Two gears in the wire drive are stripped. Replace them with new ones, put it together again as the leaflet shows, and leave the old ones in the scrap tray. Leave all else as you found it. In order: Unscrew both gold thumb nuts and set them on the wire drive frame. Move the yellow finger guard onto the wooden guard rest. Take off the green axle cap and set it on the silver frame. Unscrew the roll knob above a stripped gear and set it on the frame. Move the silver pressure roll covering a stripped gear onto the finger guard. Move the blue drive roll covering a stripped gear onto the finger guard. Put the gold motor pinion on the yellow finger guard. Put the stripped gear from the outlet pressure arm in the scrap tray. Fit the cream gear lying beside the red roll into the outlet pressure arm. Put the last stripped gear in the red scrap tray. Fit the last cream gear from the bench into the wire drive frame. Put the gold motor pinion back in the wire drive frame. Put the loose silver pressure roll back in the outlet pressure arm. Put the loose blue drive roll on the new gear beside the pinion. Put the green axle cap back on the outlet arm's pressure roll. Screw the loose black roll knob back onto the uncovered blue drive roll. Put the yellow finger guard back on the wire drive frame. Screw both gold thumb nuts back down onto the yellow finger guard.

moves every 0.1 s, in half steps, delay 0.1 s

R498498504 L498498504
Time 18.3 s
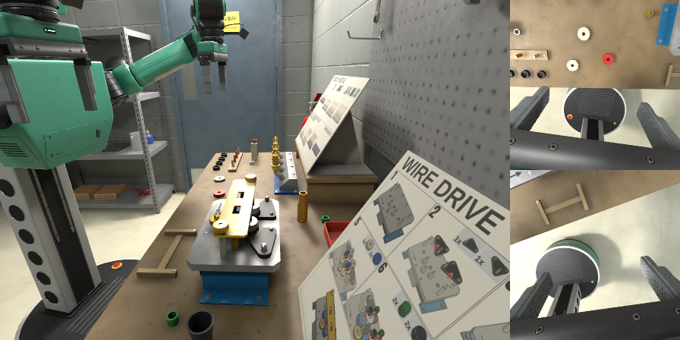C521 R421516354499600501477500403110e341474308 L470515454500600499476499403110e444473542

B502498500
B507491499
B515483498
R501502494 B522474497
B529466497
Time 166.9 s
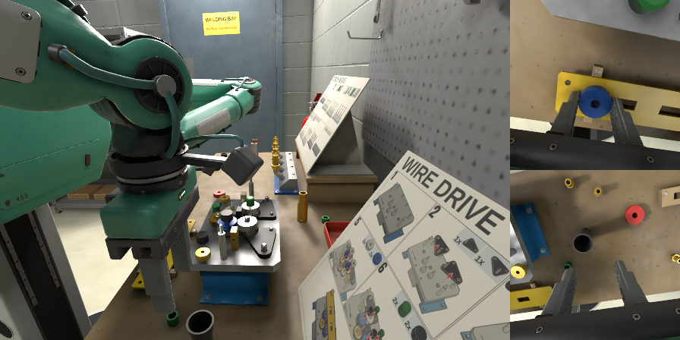C521 R473559307499600501493501400048e408472248 L448590388500600500493500400039e490520468

hold
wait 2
L503482499
L511464497
L532442490e500456509
L554426483e497446514
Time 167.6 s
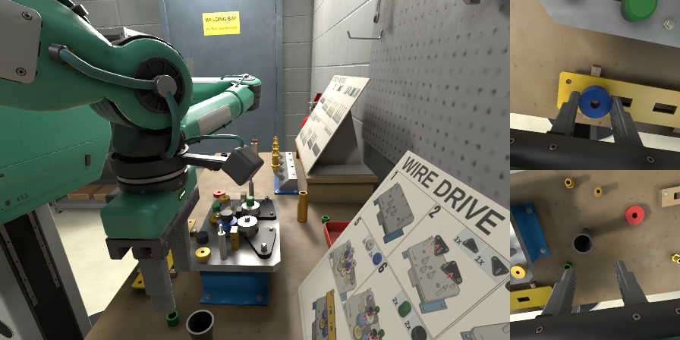C521 R473559307499600501493501400048e408472248 L449586387500600500493500400038e490518468

L571418476e496446512
L578420475e495454504
L584428473e497462501
L584440472e499472497
L582458473e501482489
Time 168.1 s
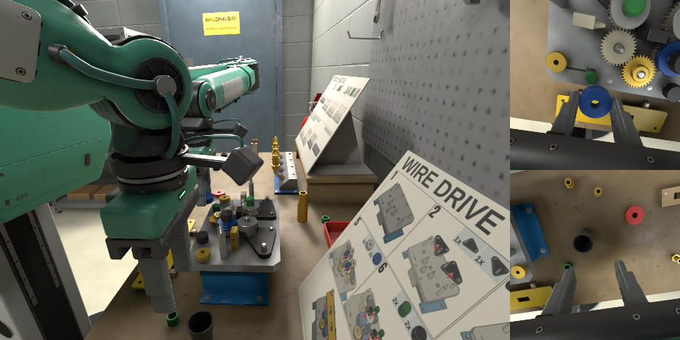C521 R473559307499600501493501400048e408472248 L469566381499600500493500400038e489505471

L571476476
L546498485
L521512495
L504514500
L499506502
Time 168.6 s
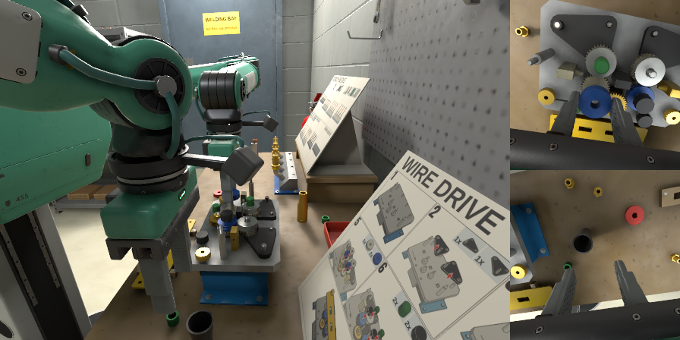C521 R473559307499600501493501400048e408472248 L483564377500600500493500400038e490503468

L497500501
hold
hold
L497502501
L497508501
L497514501
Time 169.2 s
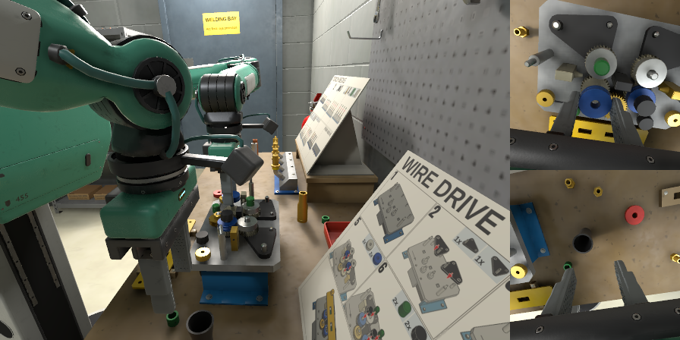C521 R473559307499600501493501400048e408472248 L483565377500600500493500400038e490504468

L497516501
L497520501
L500520500
L497516501
L496512500
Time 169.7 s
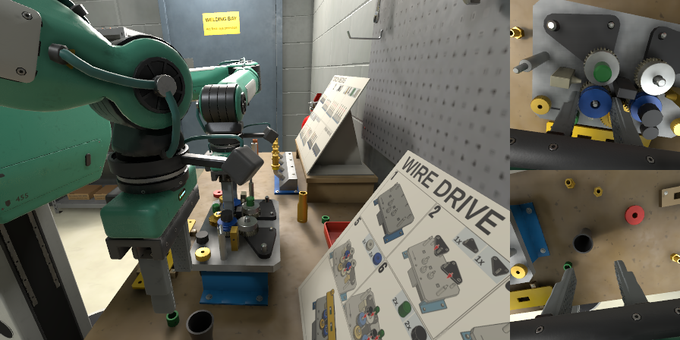C521 R473559307499600501493501400048e408472248 L483570377500600500493500400038e490506468

L496504500
hold
hold
L496500500499500502511
hold
L497498501500500500500
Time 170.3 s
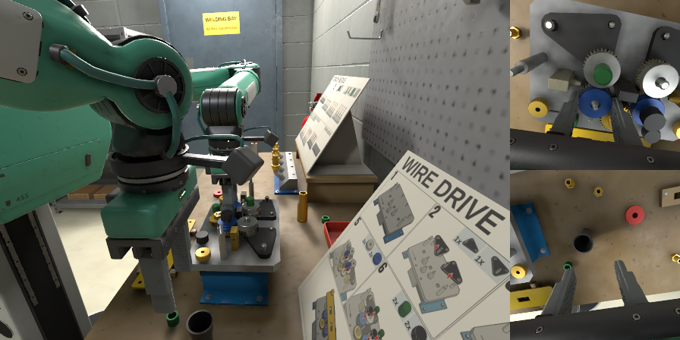C521 R473559307499600501493501400048e408472248 L483572377500600499493499400046e490507468

L499498502
L499492502
L499482502
L496468503
L494458503
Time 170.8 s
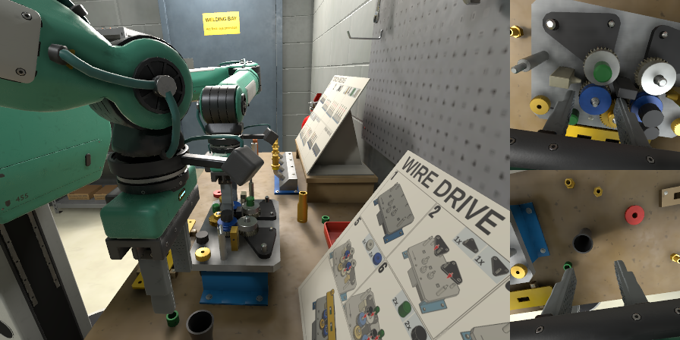C521 R473559307499600501493501400048e408472248 L483569377500600499493499400049e490507468

L482464513
L463484528
L454506537500500500478e492498525
L458522533
L473526522
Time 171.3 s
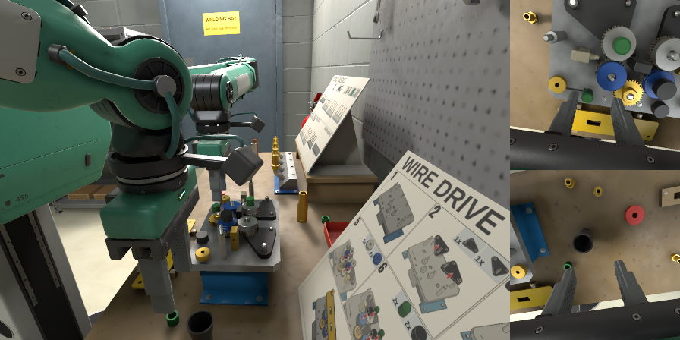C521 R472559307499600501493501400048e408472248 L475566382500600499493499400030e489504472

L486524509
L496516503
L498508499
L498502499
L497500501
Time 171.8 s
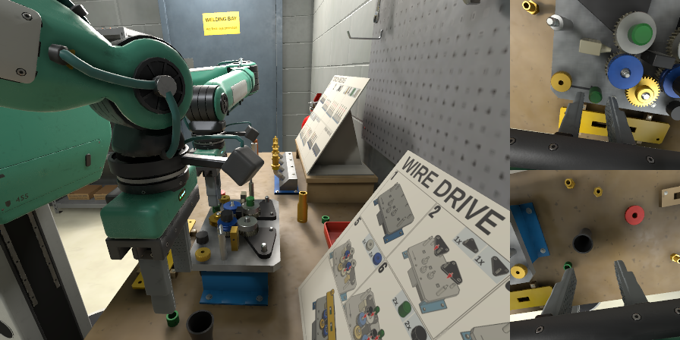C521 R473559307499600501493501400048e408472248 L473570384500600499493499400027e488506474

hold
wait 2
L500510500
L500520500
L500522500
L500516500
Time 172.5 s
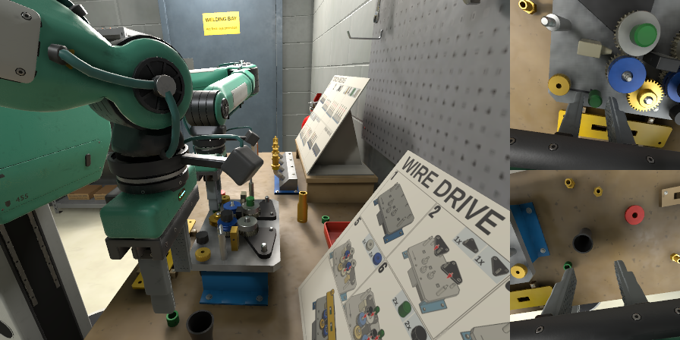C521 R473559307499600501493501400048e408472248 L473573384500600500493500400027e488508474

hold
L497502501
hold
L497498501500500500473
hold
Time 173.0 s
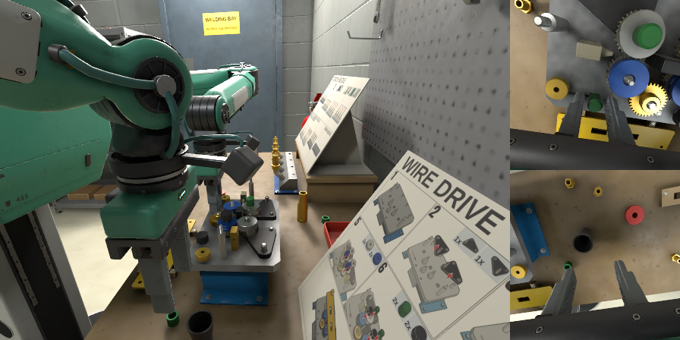C521 R473559307499600501493501400048e408472248 L473575384500600499493499400027e489509474

hold
hold
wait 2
L499484502
L500466500
L499448497
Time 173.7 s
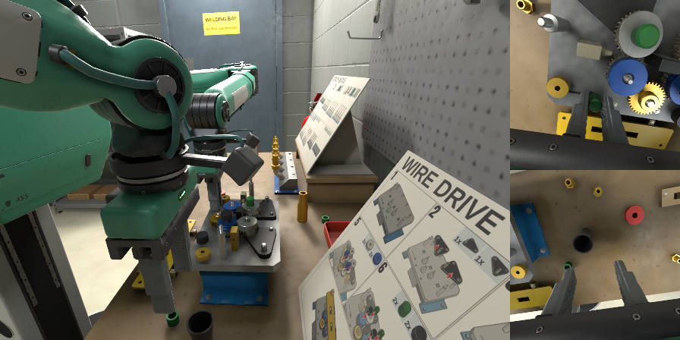C521 R473559307499600501493501400048e408472248 L473573384500600499493499400017e488508474

L505440491
L524446467e506470467
L546462442e512478446
L560478423e515488427
L562490419
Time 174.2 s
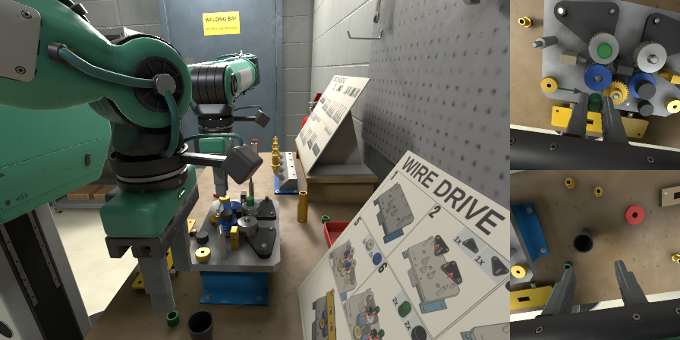C521 R472559307499600501493501400048e408472248 L480561375499600500493500400017e490502468

L556498427
L544504442
L526514466
L512518486
L503514499
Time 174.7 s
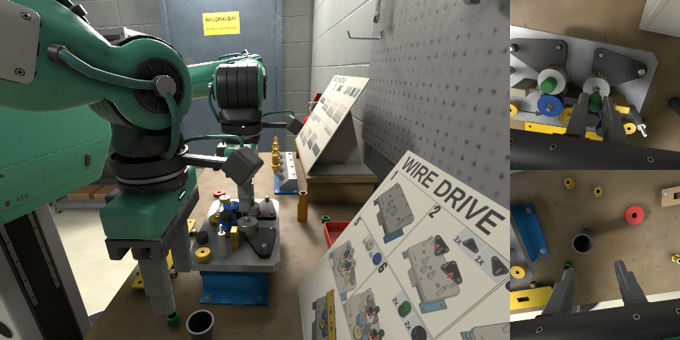C521 R473559307499600501493501400048e408472248 L492562360499600500493500400017e492502452

L499506502
hold
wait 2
L497502501
L497506501
L497510501
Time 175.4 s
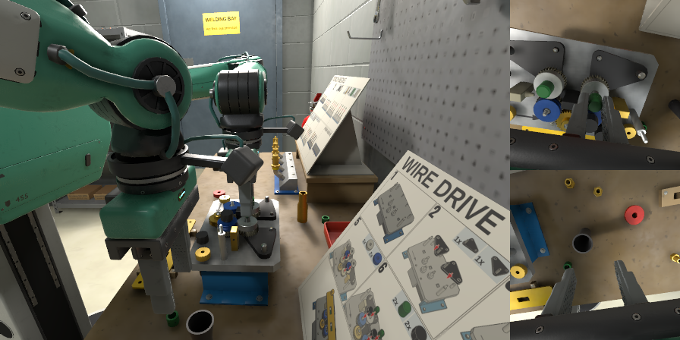C521 R473559307499600501493501400048e408472248 L492564360500600499493499400017e492504452

L497510501
L499510502
L499510502
L499510502
hold
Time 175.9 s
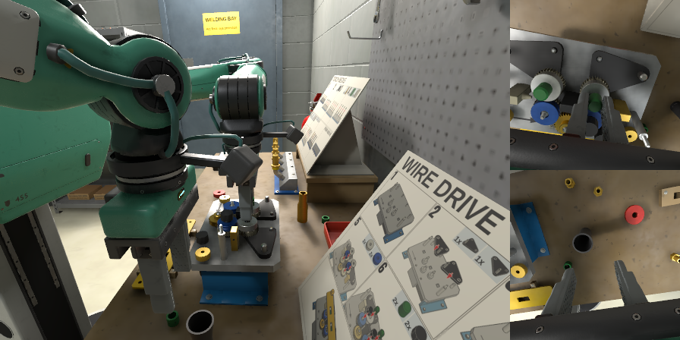C521 R472559307499600501493501400048e408472248 L492566360500600500493500400017e492505452

L497500501
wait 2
L497506501
L497510501
L497514501
L497518501
hold
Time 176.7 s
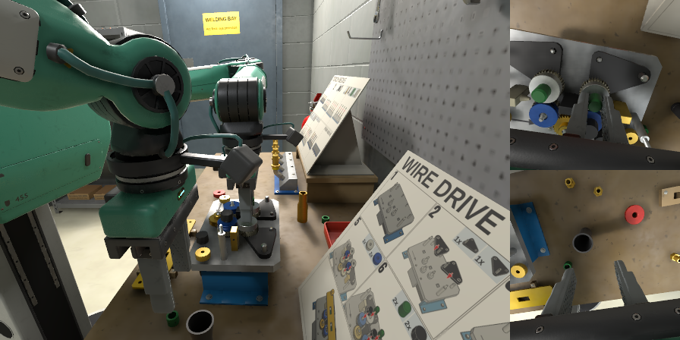C521 R472559307499600501493501400048e408472248 L492567360500600499493499400017e492505452

L497518501
hold
hold
L497508501
L497500501500500500510
L497498501
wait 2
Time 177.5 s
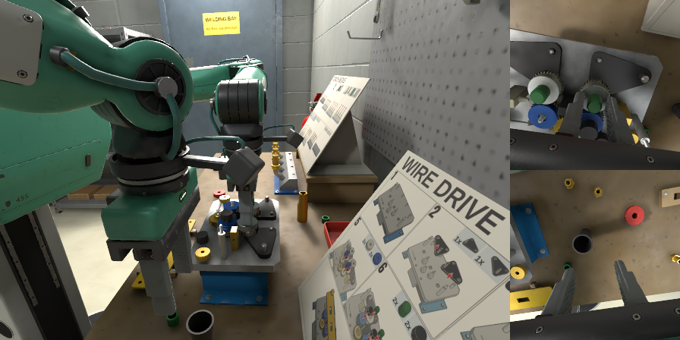C521 R473559307499600501493501400048e408473248 L492568360500600500493500400027e493506452

L498494504
L499484502
L496472500
L475466496
L451470490500500500506
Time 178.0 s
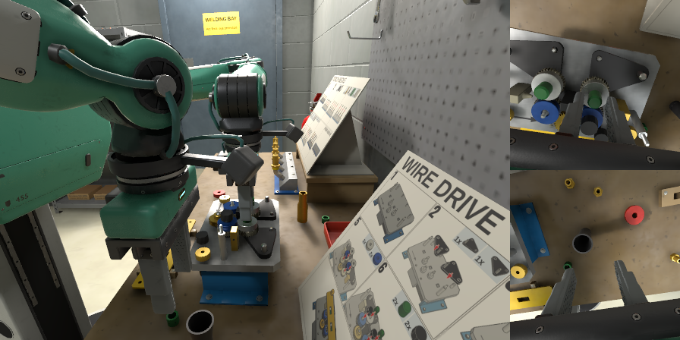C521 R473559307499600501493501400048e408472248 L492564360500600499493499400027e492504452

L425484484e500486478
L410504483e500492469
L421528484
L443544488
L471542496
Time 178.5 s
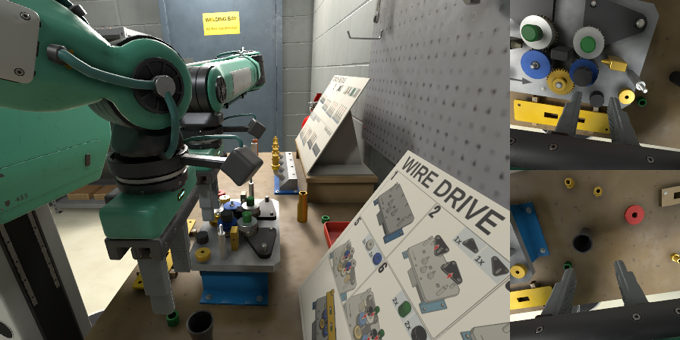C521 R472559307499600501493501400048e408472248 L475563356500600500493500400033e492501446

L490530502
L498516504
L499506502
hold
hold
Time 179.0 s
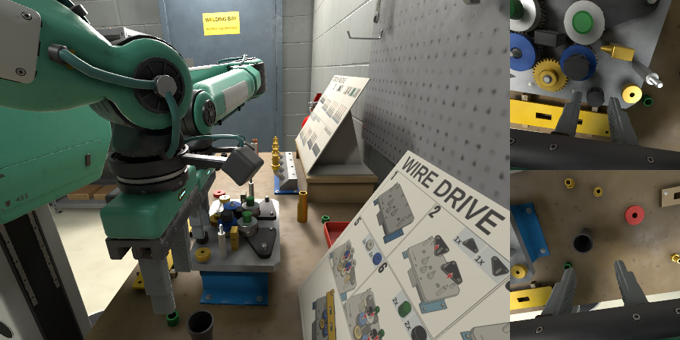C521 R473559307499600501493501400048e408472248 L471570355500600500493500400033e493505444

L497506501
L496514500
L496516500
L497512501
hold
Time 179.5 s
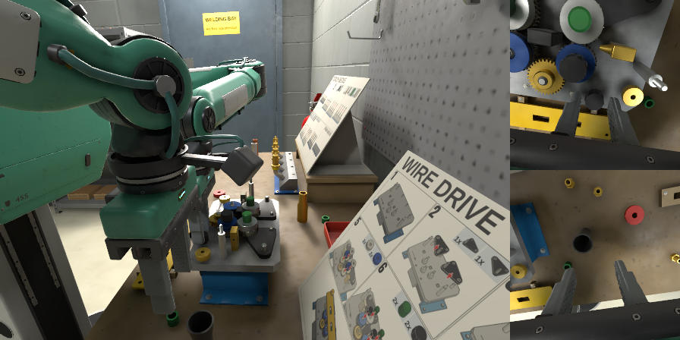C521 R473559307499600501493501400048e408472248 L471573355500600500493500400033e493507443

hold
L499500502500500500467
hold
hold
hold
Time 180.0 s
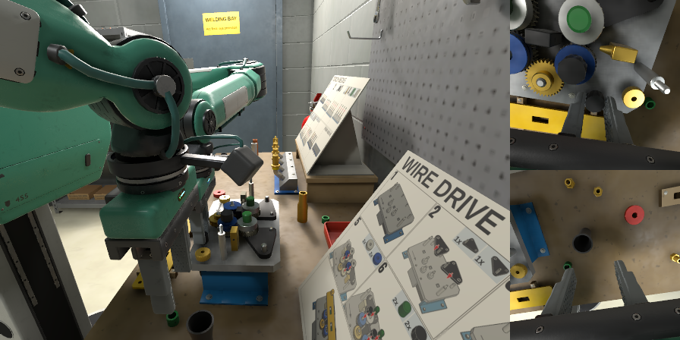C521 R473559307499600501493501400048e408472248 L471574355500600500493500400023e493507443

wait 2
L499482502
L499462502
L498442504
L499436506500498500500
L504452513500486500500
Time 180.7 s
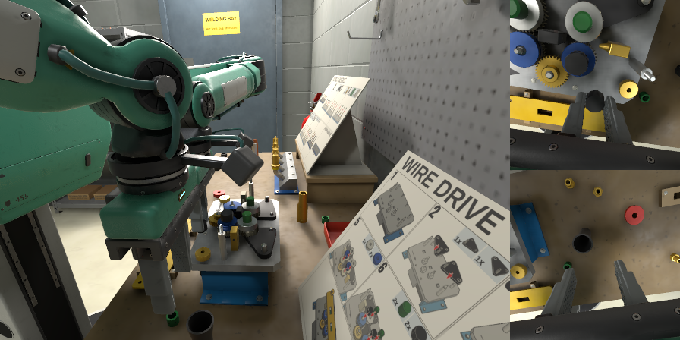C521 R473559307499600501493501400048e408472248 L471565355500600500493500400023e493504444

L511472522500468500500
L512488524500436500500e498486526
L510494521500406500500e497484519
L509496518500390500500
L510496516500386500500
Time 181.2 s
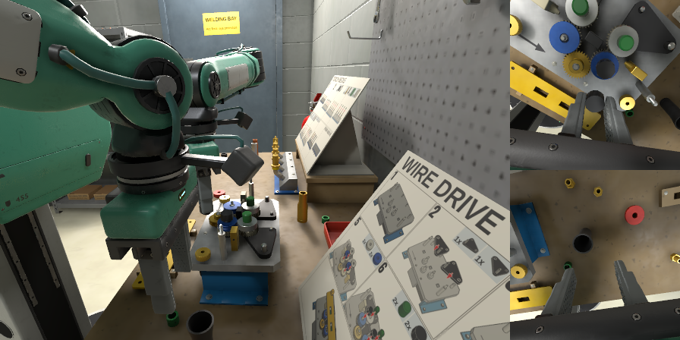C521 R473559307499600501493501400048e408472248 L473560359500600500545500411023e492499449

L509498518500388500500
L509498518500388500500e496486516
L509496518499386497500
L507496517501386498500
L507498517500390500500
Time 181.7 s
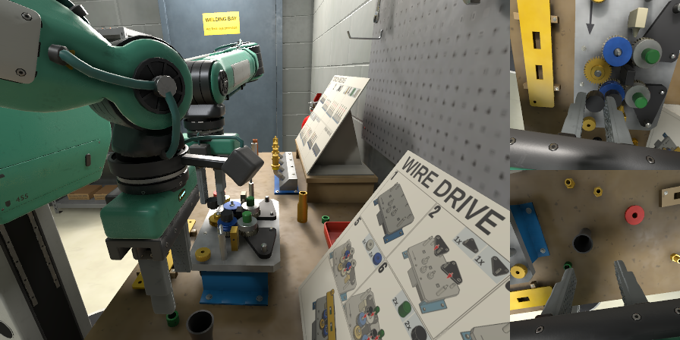C521 R473559307499600501493501400048e408472248 L476560364500600500600500492023e491495453

L509498518500388500500
L509498518498386499500e495484518
L509498518500386500500e494482515
L509498518500386500500e494484515
L509498518501388498500e495488513
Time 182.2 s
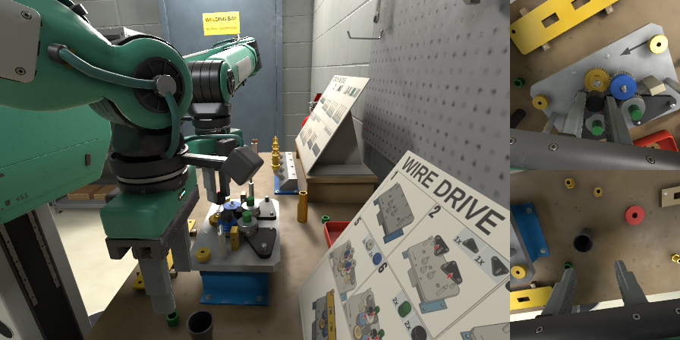C521 R472559307499600501493501400048e408472248 L478560368499600499559501581023e490492458

L509498518501388498500e495486518
L509498518500386500500e494486515
L509500518500386500500e494486515
L509500518500390500500e494488515
L508500520500404500500e494490515
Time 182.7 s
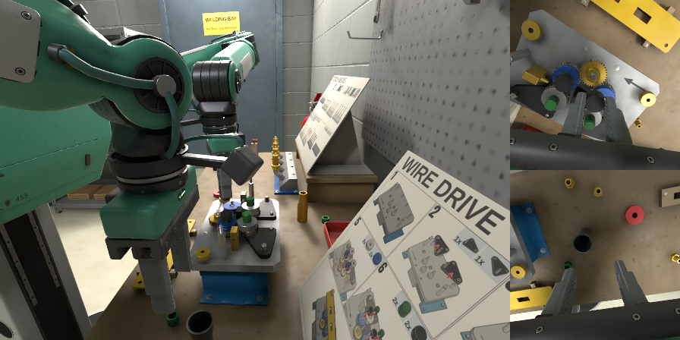C521 R473559307499600501493501400048e408472248 L481560372500600499462500592023e488488462

L510502521500422500500
L508510520501454498500
L506514514
L503512508500498500500
hold
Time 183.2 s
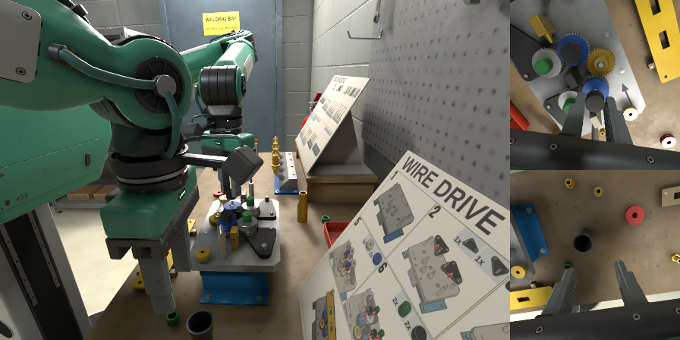C521 R473559307499600501493501400048e408472248 L483562376500600500424500565023e487486466

hold
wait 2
L497502501
L497506501
L497508501
L497508501
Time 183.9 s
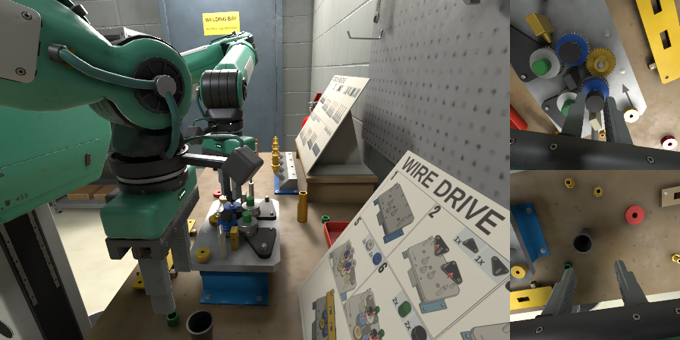C521 R473559307499600501493501400048e408472248 L483564377500600500424500565023e487487466

L497508501
L499508502
hold
hold
hold
L499502502500548500500
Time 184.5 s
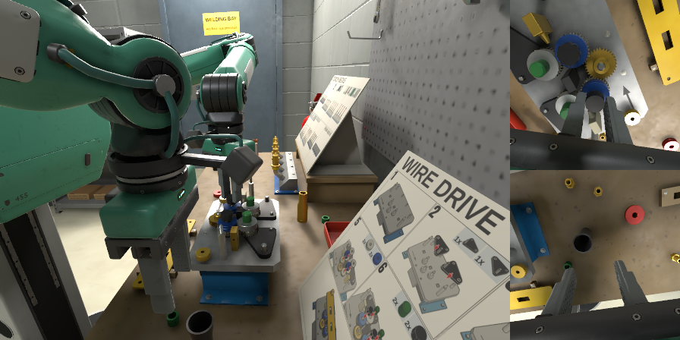C521 R472559307499600501493501400048e408472248 L483565376500600499424500565023e488488466

L497502501500598500500
L497502501500624500500e504516502
L497502501500626500500
L497502501500626500500
L497502501500624500500
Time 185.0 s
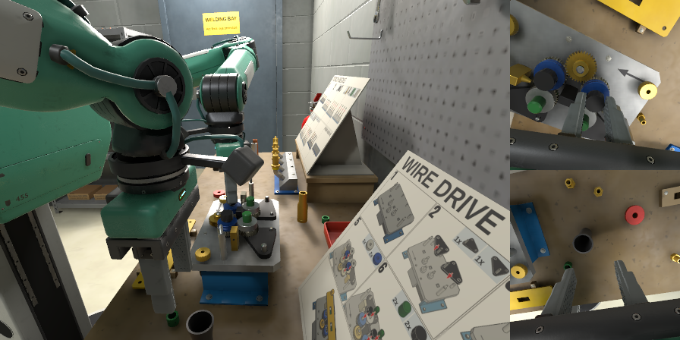C521 R473559307499600501493501400048e408472248 L483565376500600499492501600023e488491467

L497502501500626500500e504516502
L497502501500628500500
L497502501500626500500
L497502501499624502500e502514501
L497502501500626500500
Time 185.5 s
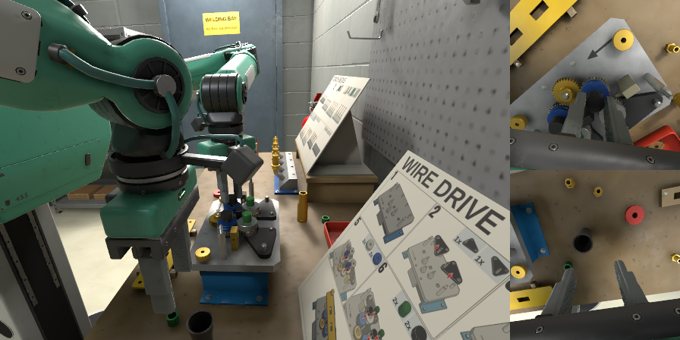C521 R473559307499600501493501400048e408472248 L483565377500600499586501551023e489495468

L497502501500626500500
L497502501500626500500
L497502501500624500500e503514499
L497504501500626500500
L497504501500626500500
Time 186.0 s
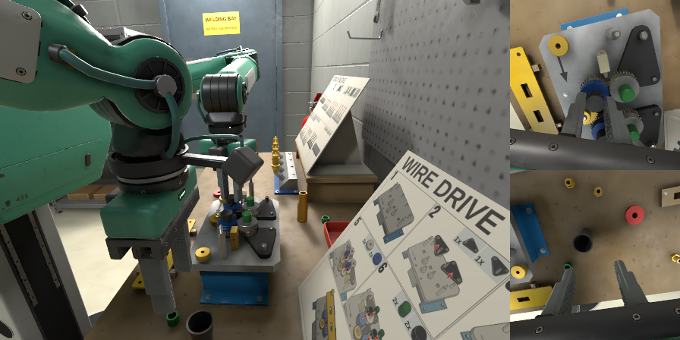C521 R473559307499600501493501400048e408472248 L483565377500600499583500444023e489498468

L497504501500626500500e502510496
L497504501500626500500
L497504501500626500500
L497504501500626500500
L497504501500626500500e502512496
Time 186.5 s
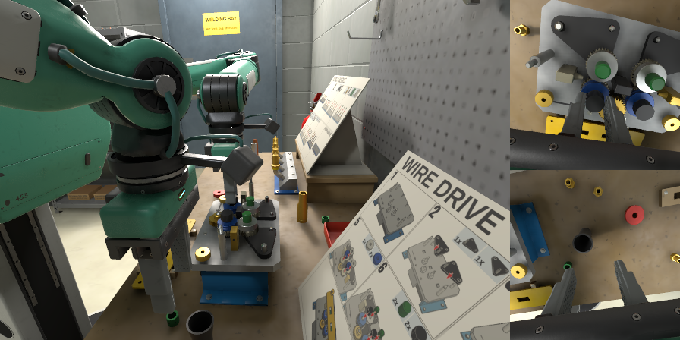C521 R472559307499600501493501400048e408472248 L483565377500600499486499401023e489500468

L497504501500624500500
L497504501500626500500
L497504501500618500500e501506498
L497504501500576500500
hold
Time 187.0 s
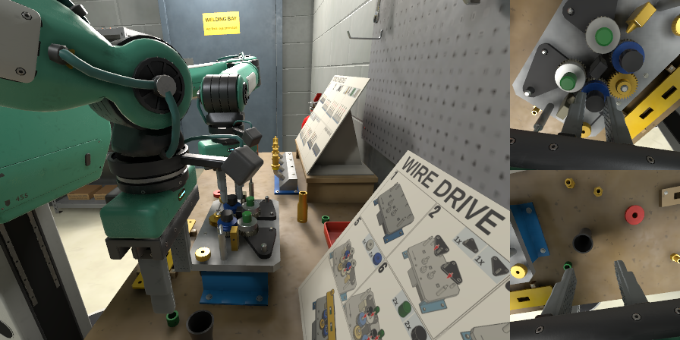C521 R473559307499600501493501400048e408472248 L483565377499600499405499469023e490502468

L497504501500506500500
hold
hold
L497504501500500500510
L497504501500500500508
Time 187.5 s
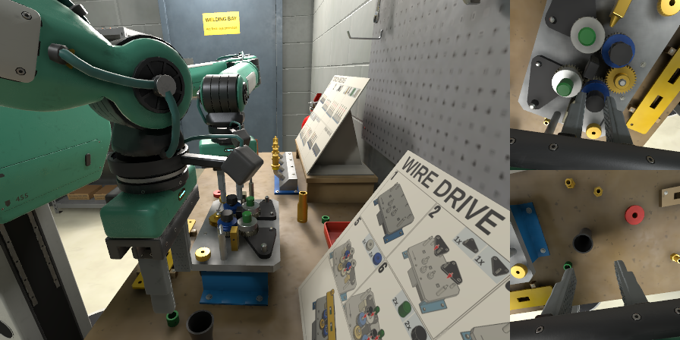C521 R473559307499600501493501400048e408472248 L483565377500600499402499481023e490502468

hold
hold
L499496502500474500500
L499496502500426500500
L499498502500390500500
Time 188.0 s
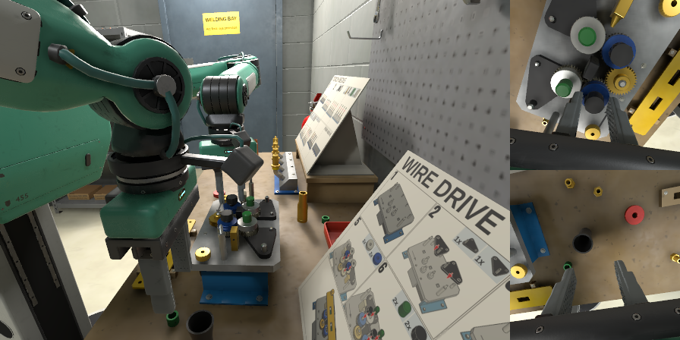C521 R473559307499600501493501400048e408472248 L483566376499600499403499475031e490502468

L497500501500376500500
L497498501500376500500e499488497
L497498501500376500500
L498496499501376498500
L497498501500376500500
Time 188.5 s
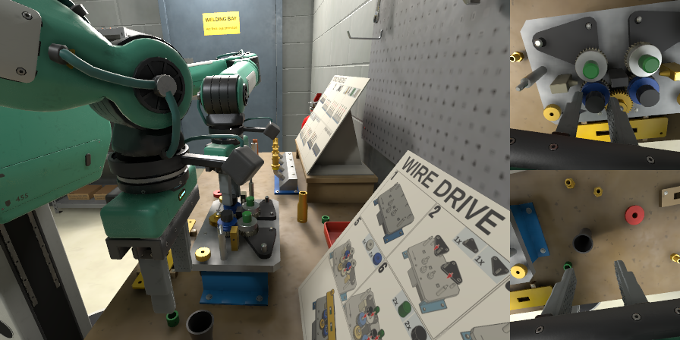C521 R473559307499600501493501400048e408472248 L483566377499600499475499403031e489500468

L499498502500376500500e499490497
L499498502500376500500
L499498502500378500500
L497498501498378499500e498492499
L499498502498374499500
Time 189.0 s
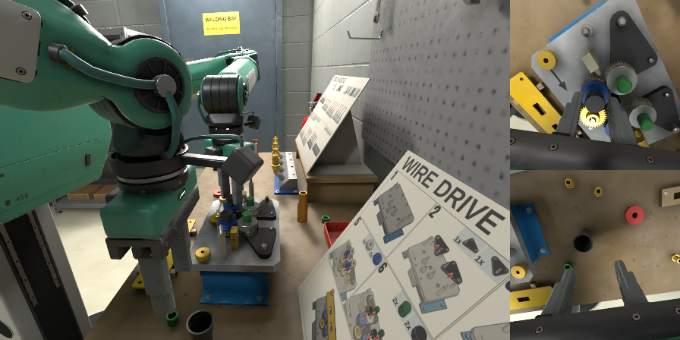C521 R473559307499600501493501400048e408472248 L483566376499600500576501435031e489499468

L497498501500376500500
L499498502500376500500e499490497
L500498500500376500500
L498496499500376500500
L497498501500376500500e498486495
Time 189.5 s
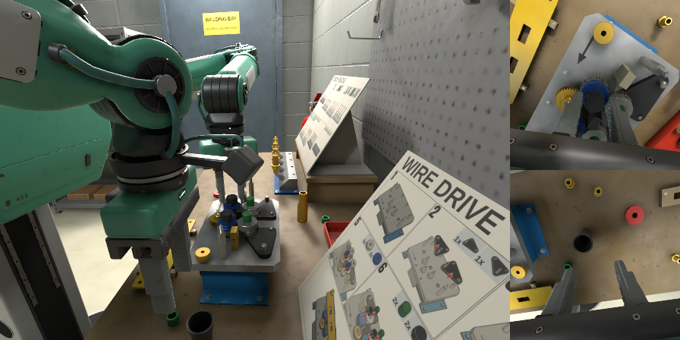C521 R473559307499600501493501400048e408472248 L484566376499600499591501540031e489495468

L497498501500378500500
L499498502500374500500
L499498502500376500500e498486495
L499498502500376500500
L497498501500376500500
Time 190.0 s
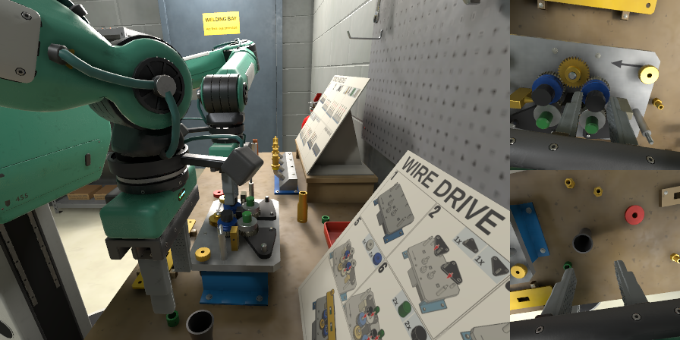C521 R473559307499600501493501400048e408472248 L483565376499600499492501600031e488491467

L499498502500376500500e497488492
L499498502500402500469
L497498501500450500500
hold
hold
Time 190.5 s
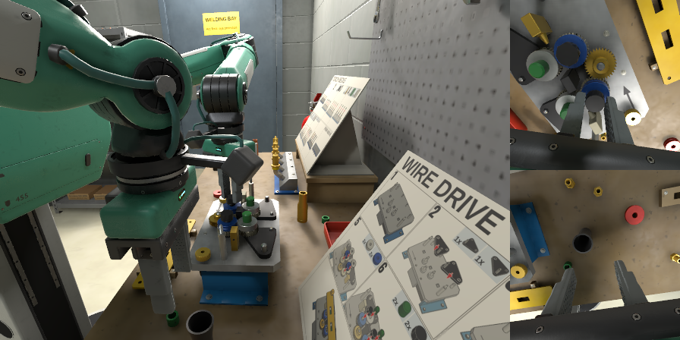C521 R472559307499600501493501400048e408472248 L483565377500600499424501565024e487489466

L497498501500528500500
L497498501500574500500
L497498501500610500500e504516497
L497498501500622500500
L497498501500624500500
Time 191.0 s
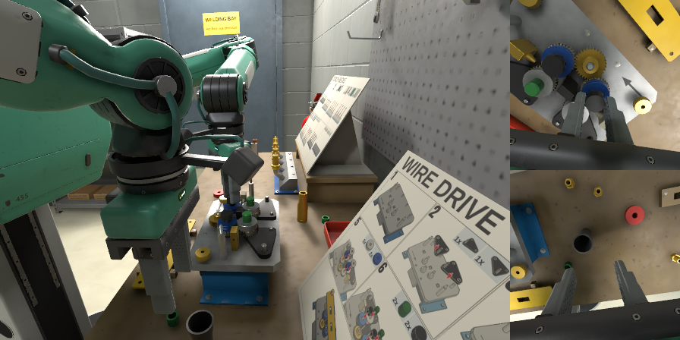C521 R473559307499600501493501400048e408472248 L483565377500600499460501592024e488490467

L497498501500626500500e503512499
L497498501500624500500
L497498501500622500500
L497498501500624500500
L497498501500624500500e503512499
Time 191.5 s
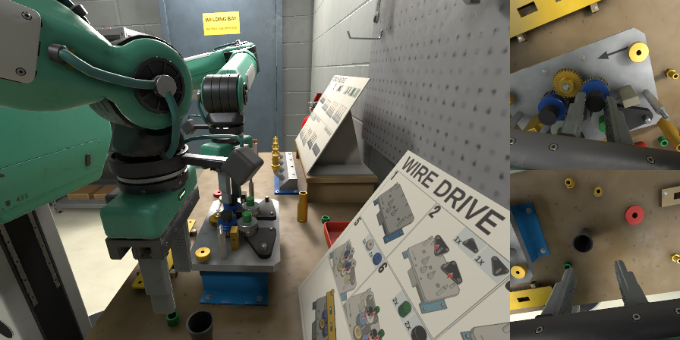C521 R473559307499600501493501400048e408472248 L483565376499600499565501576024e488494467

L497498501500626500500
L497498501500624500500
L497498501500624500500e503512504
L497498501498624499500
L497498501500626500500
